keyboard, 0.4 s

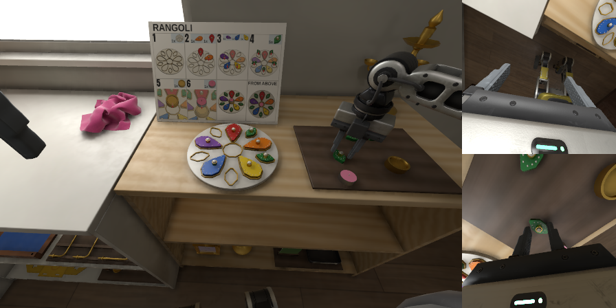R 304 349 350, 0 100 0, 81 0 -59, 32. L -258 121 120, 0 100 0, 98 0 17, 110. Base. Head -10 46. Camera 385, 0 72 69, 100 0 0

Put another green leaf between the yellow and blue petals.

R> f3 x32
